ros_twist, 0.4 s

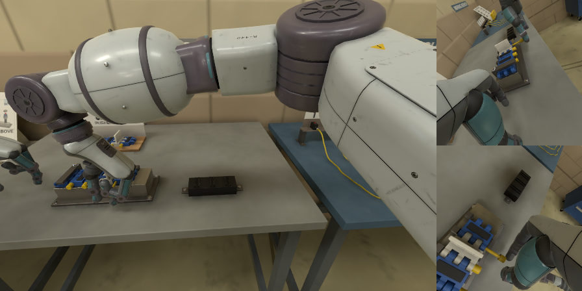R 622 262 911, -8 37 -93, 2 -93 -37, 5, tips 22 40 153, 24 76 155, 8 54 93. L 700 547 899, 1 1 -100, -32 95 1, 43, tips 21 -14 153, 21 -101 155, 9 -54 93. Base. Camera 270 -2 1251, 87 -2 -49, -3 -100 0

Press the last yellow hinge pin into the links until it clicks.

right_twist: {linear: {x: -0.003, y: 0.007, z: 0.010}, angular: {x: 0.00, y: 0.00, z: 0.00}}
right_gripper: {position: 0.000}
right_thumb: {thumb_x: 0.000, thumb_y: 0.015, thumb_z: 0.000}
right_index: {index_x: 0.004, index_y: -0.020, index_z: 0.000}
right_middle: {middle_x: 0.000, middle_y: 0.000, middle_z: 0.000}
left_twist: {linear: {x: 0.000, y: 0.000, z: 0.000}, angular: {x: 0.00, y: 0.00, z: 0.00}}
left_gripper: {position: 0.043}
left_thumb: {thumb_x: 0.000, thumb_y: 0.000, thumb_z: 0.000}
left_index: {index_x: 0.000, index_y: 0.000, index_z: 0.000}
left_middle: {middle_x: 0.000, middle_y: 0.000, middle_z: 0.000}
cmd_vel: {linear: {x: 0.000, y: 0.000}, angular: {z: 0.000}}
